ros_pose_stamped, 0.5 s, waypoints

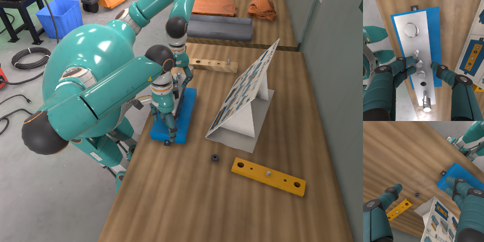R 380 -298 213, 0 0 -100, -61 79 0, 86, tips 0 -52 145, 12 51 147, -12 51 147. L 354 -1 156, 1 0 -100, 98 -18 1, 28, tips 0 23 146, 12 -22 146, -12 -22 146. Base. Camera 546 -815 784, -15 69 -71, 98 21 -1
right_pose: {position: {x: 0.3795, y: -0.2977, z: 0.2134}, orientation: {x: -0.322, y: 0.947, z: -0.001, w: 0.002}}
right_gripper: {position: 0.0860}
right_thumb: {thumb_x: 0.0000, thumb_y: -0.0522, thumb_z: 0.1453}
right_index: {index_x: 0.0115, index_y: 0.0509, index_z: 0.1466}
right_middle: {middle_x: -0.0115, middle_y: 0.0510, middle_z: 0.1466}
left_pose: {position: {x: 0.3544, y: -0.0010, z: 0.1559}, orientation: {x: 0.768, y: 0.641, z: 0.003, w: 0.000}}
left_gripper: {position: 0.0282}
left_thumb: {thumb_x: 0.0000, thumb_y: 0.0233, thumb_z: 0.1455}
left_index: {index_x: 0.0115, index_y: -0.0222, index_z: 0.1463}
left_middle: {middle_x: -0.0115, middle_y: -0.0219, middle_z: 0.1463}
base: {forward: 0.0000, left: 0.0000, turn_left: 0.000}

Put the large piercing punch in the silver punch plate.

right_pose: {position: {x: 0.3655, y: -0.3444, z: 0.2134}, orientation: {x: -0.262, y: 0.965, z: -0.001, w: 0.000}}
right_gripper: {position: 0.0865}
right_thumb: {thumb_x: 0.0000, thumb_y: -0.0524, thumb_z: 0.1453}
right_index: {index_x: 0.0115, index_y: 0.0512, index_z: 0.1466}
right_middle: {middle_x: -0.0115, middle_y: 0.0513, middle_z: 0.1465}
left_pose: {position: {x: 0.3602, y: 0.0111, z: 0.2115}, orientation: {x: 0.768, y: 0.641, z: 0.003, w: 0.000}}
left_gripper: {position: 0.0441}
left_thumb: {thumb_x: 0.0000, thumb_y: 0.0313, thumb_z: 0.1455}
left_index: {index_x: 0.0115, index_y: -0.0302, index_z: 0.1463}
left_middle: {middle_x: -0.0115, middle_y: -0.0299, middle_z: 0.1463}
base: {forward: 0.0001, left: 0.0001, turn_left: 0.000}
